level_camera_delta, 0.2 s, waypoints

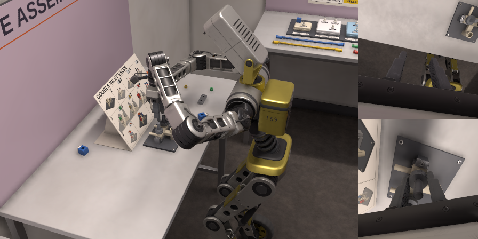R -98 1119 1549, 0 100 0, 98 0 19, 33. L -94 866 1267, 0 100 0, 34 0 94, 44. Base. Camera 1190, -1 58 81, 100 2 0

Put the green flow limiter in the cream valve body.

R501500500500555500490 L500500500 B500500500
